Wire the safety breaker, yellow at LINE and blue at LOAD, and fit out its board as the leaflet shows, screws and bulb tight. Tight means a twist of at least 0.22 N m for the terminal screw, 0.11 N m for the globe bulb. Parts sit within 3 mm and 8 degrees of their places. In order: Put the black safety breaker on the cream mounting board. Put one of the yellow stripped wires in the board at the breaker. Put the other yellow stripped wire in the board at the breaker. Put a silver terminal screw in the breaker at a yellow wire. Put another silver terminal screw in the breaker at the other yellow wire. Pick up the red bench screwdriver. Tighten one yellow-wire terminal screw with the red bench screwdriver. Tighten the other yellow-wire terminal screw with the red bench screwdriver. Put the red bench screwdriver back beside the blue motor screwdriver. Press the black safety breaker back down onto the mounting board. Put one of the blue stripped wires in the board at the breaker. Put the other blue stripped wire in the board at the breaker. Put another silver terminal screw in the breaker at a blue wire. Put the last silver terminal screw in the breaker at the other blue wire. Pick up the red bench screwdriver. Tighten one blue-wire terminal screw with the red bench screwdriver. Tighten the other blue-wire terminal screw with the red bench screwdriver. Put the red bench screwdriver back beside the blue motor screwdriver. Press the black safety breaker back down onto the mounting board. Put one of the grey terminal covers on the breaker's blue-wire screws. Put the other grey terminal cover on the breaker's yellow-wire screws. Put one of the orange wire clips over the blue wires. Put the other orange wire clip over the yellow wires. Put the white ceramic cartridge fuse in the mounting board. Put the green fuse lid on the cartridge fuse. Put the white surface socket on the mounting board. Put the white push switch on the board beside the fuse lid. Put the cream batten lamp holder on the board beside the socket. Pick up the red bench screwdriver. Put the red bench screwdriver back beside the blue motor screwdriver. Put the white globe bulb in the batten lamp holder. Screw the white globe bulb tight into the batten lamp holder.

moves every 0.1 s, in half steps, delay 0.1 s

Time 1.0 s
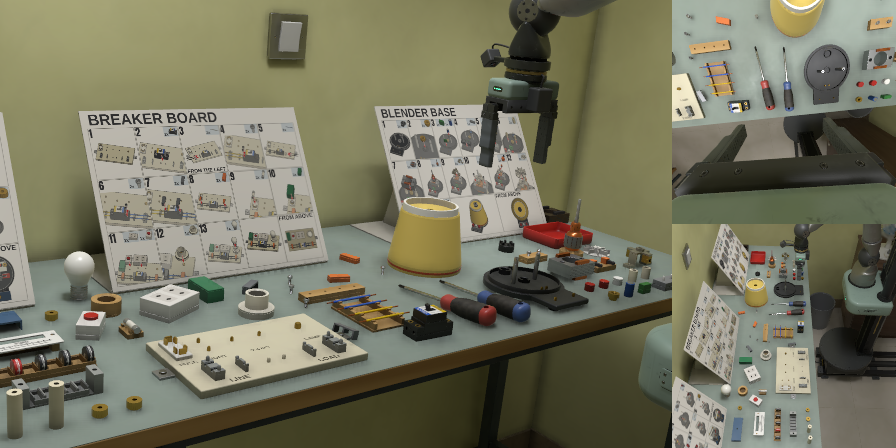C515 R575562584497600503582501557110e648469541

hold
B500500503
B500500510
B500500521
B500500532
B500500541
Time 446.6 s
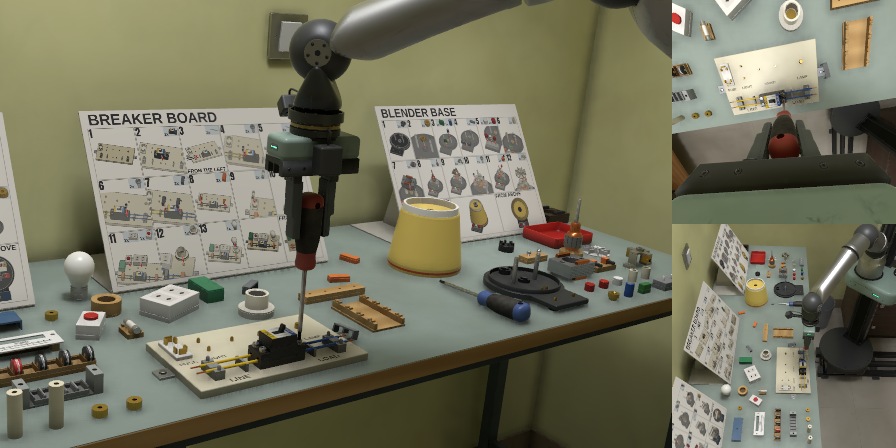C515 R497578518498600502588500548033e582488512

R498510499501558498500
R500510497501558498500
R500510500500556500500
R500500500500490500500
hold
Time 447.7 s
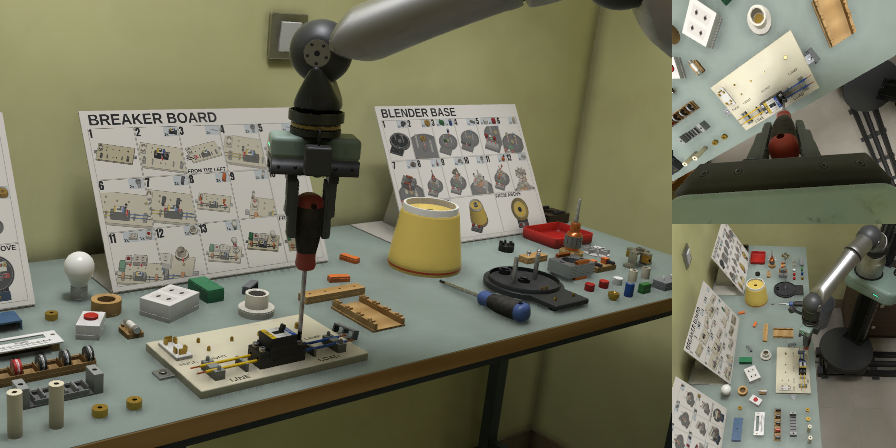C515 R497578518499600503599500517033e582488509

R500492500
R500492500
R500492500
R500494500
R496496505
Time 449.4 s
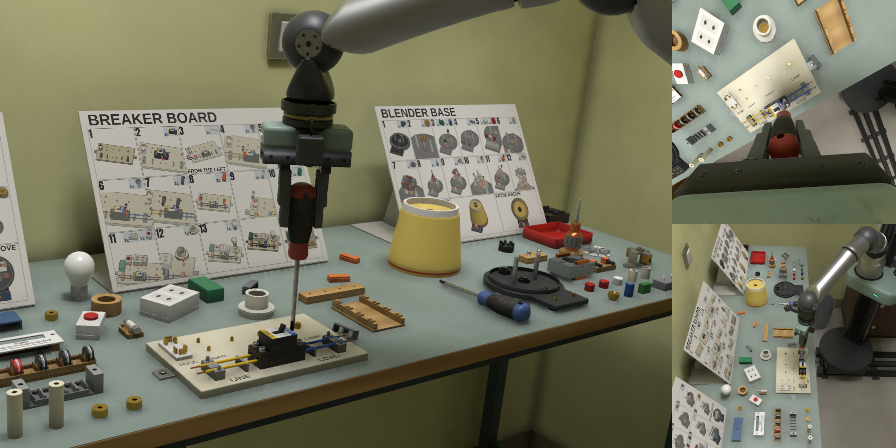C515 R495576522499600503599500517033e581490512

R500504500
R500504500
hold
R500504500
R500504500
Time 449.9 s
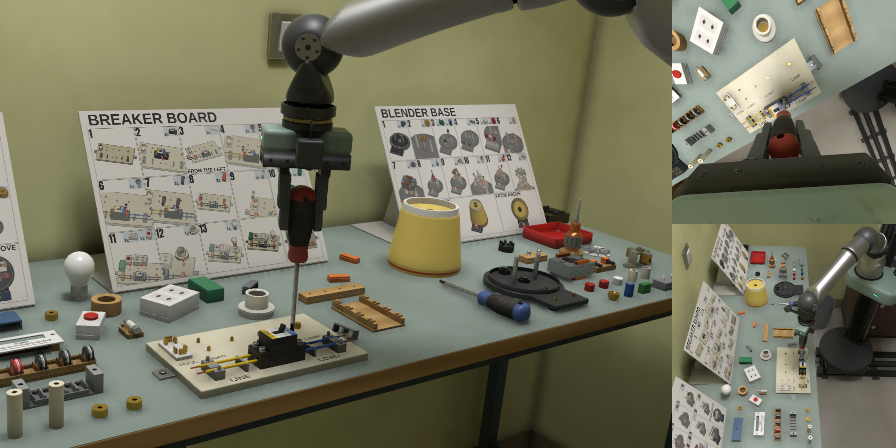C515 R495577522499600503599500517033e580490512

R500504500
hold
hold
hold
R500500500
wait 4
R500498500
hold
R500496500
R500494500
R500494500
hold
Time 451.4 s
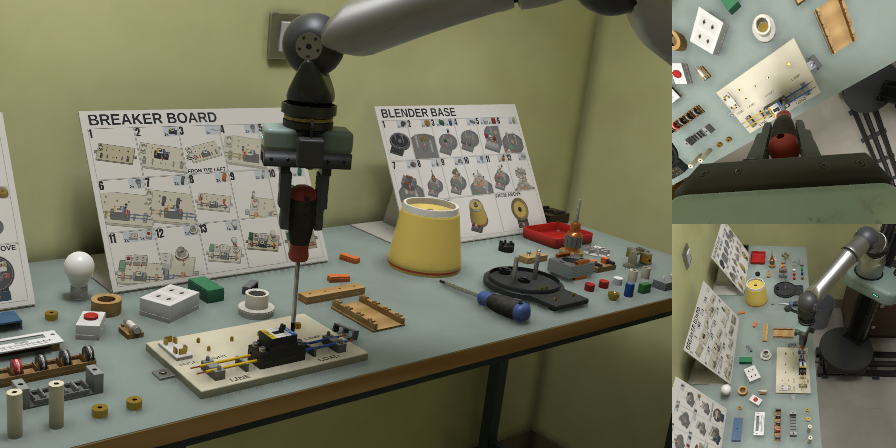C515 R495577522499600503599500517033e581490512

hold
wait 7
R500498500
R500496500
R500494500
R500494500
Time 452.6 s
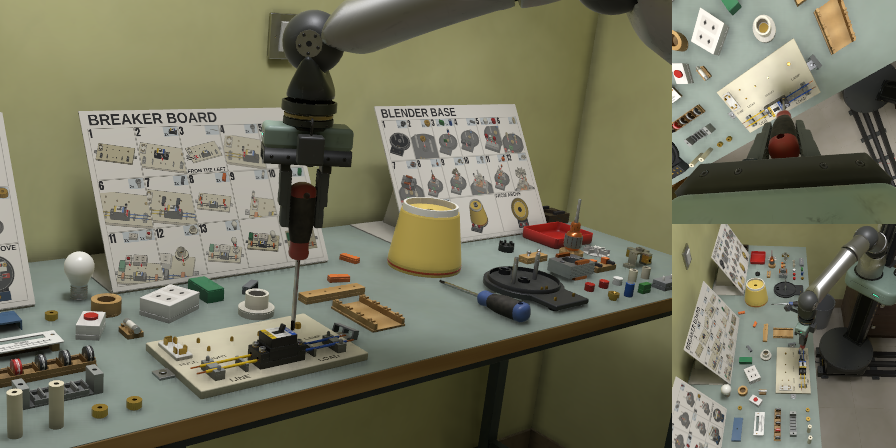C515 R495576522499600503599500517033e581490512

R500496500
hold
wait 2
R500498500500484500500
R500498500500450500500
R502500501500426500500
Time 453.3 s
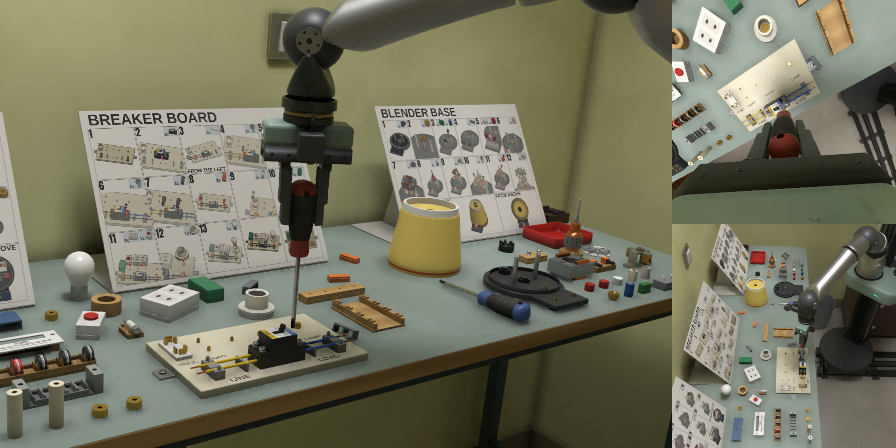C515 R495575522499600503598500522033e581489512

R502500501500418500500
R501500498500416500500
R500500500500416500500
R499500502500418500500
R499498502500418500500
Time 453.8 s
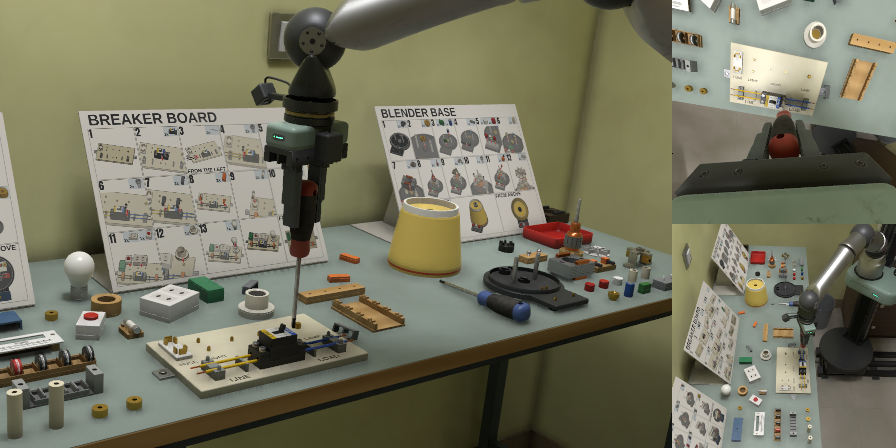C515 R495575521497600502555500584033e581488517

R500498500500416500500
R500500500500416500500
R500500500500416500500
R500500503500416500500
R499498502500418500500
